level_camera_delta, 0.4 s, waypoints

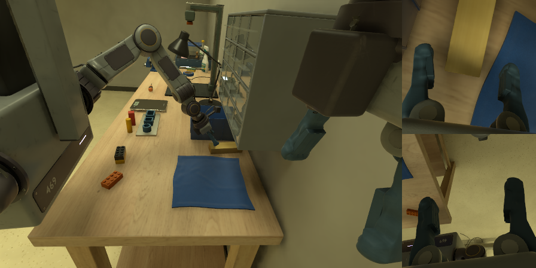R 102 97 102, 0 100 0, 15 0 -99, 72. L 85 445 711, 59 80 10, 17 0 -99, 72. Base. Camera 518, 4 52 86, 100 -7 0

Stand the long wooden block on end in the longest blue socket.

R500500500 L524533505500500499500
